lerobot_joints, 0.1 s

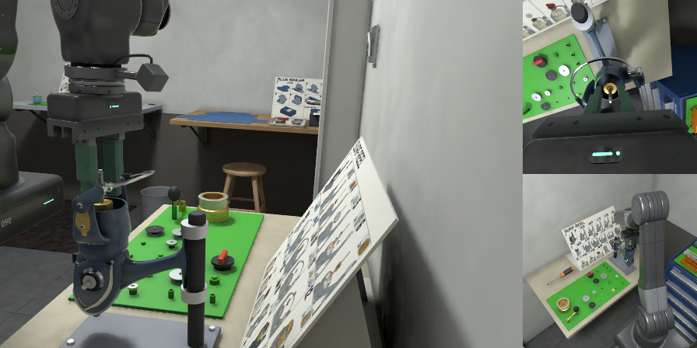R joints 26 36 86 0 59 -10, 476 -272 208, 0 0 -100, -26 -97 0, 29. Torso joints 471. Base. Camera 747 -768 373, -13 96 -25, 99 15 5
{"j1.pos": 25.6, "j2.pos": 35.9, "j3.pos": 85.7, "j4.pos": -0.1, "j5.pos": 58.6, "j6.pos": -10.5, "grip.pos": 26, "t1.pos": 471.1, "forward.pos": 0.0, "left.pos": 0.0, "turn_left.pos": 0.0}

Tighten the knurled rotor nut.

{"j1.pos": 25.6, "j2.pos": 35.9, "j3.pos": 85.6, "j4.pos": -0.2, "j5.pos": 58.6, "j6.pos": -38.9, "grip.pos": 26, "t1.pos": 471.1, "forward.pos": -0.1, "left.pos": 0.0, "turn_left.pos": 0.0}
